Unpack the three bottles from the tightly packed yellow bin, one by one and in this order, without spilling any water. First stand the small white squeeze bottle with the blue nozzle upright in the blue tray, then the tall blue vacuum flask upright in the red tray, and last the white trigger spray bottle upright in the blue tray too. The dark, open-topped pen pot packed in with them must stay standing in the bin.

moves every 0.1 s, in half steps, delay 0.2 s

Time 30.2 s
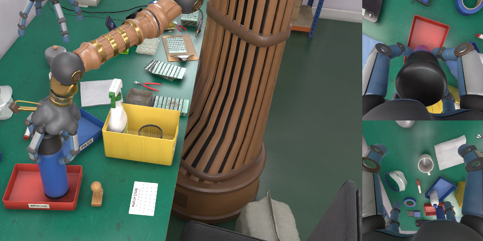C542 R399700588498600499560500420195t500390679i609500679m500609679r391500679e479664649 L421727461473596491415480548071t500543677i546500678m501452678r454501678e515641539

Lt500512502i510500501m499490501r490499501
Lt500514502i514499501m499490501r489499501
hold
Li505500501r495500501
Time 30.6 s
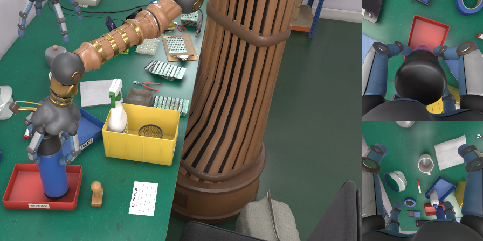C542 R399700588498600499560500420195t500390679i609500679m500609679r391500679e479664649 L421728460473596491415480548079t500548677i549501678m501449678r451501678e515641539

hold
hold
L501488502
L501474502
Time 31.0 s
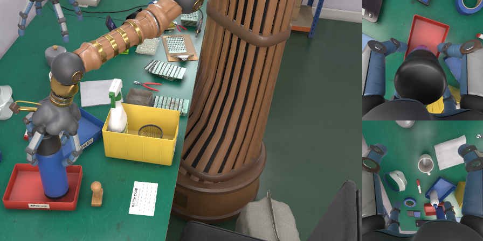C542 R399700588498600499560500420195t500390679i609500679m500609679r391500679e479664649 L421728461473596491415480548097t500558678i559500679m500442679r442500679e515641539

L501456502
L501438502
L501422502
L503408500
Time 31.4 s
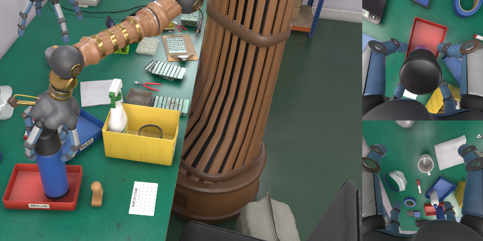C542 R399700588498600499560500420195t500390679i609500679m500609679r391500679e479664649 L421721461472596491415480548097t500558678i559500679m500442679r441500679e515641540

L508404509502502496500
L517408520502506493500
L530422535501510492500
L545438553501514489500
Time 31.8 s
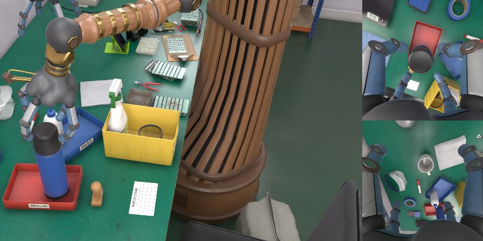C542 R399700588498600499560500420195t500390679i609500679m500609679r391500679e479664649 L422702462473596492415481549097t500558678i559500679m500442679r441500679e514642542

L556462568502518487500
L561484574504518486500
L561500577504520483500
L561508577504520483500
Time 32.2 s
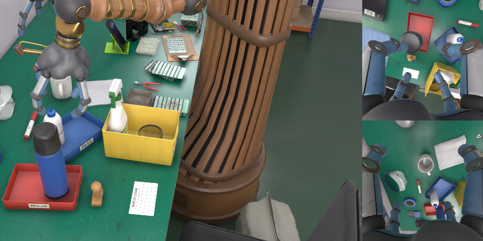C542 R399700588498600499560500420195t500390679i609500679m500609679r391500679e479664649 L432690474479598494420486558097t500558678i559500679m500442679r441500679e518647548

L561512577503520485500
L563516577503520485500
L563514577503518485500
L562512576503516485500
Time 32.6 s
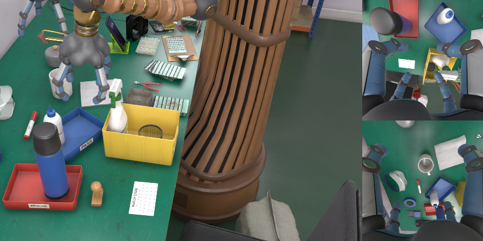C542 R399700588498600499560500420195t500390679i609500679m500609679r391500679e479664649 L445692490489599497428494569097t500558678i559500679m500442679r441500679e528655556

L545506559504512489500e520514530
L526502533502508493500e490500538
L516500518e472492545
L511498517502502496500e470490544
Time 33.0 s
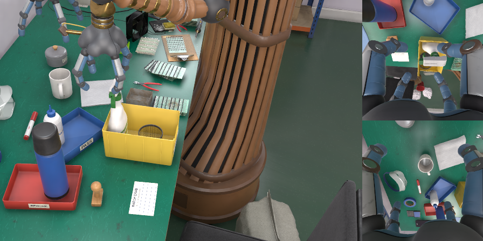C542 R399700588498600499560500420195t500390679i609500679m500609679r391500679e479664649 L456694503496600498435499576097t500558678i559500679m500442679r441500679e537661563

L513500518502502496500e473490542
L513498515500504497500e477490538
L515498514500504497500e482490531
L515498514e487492524
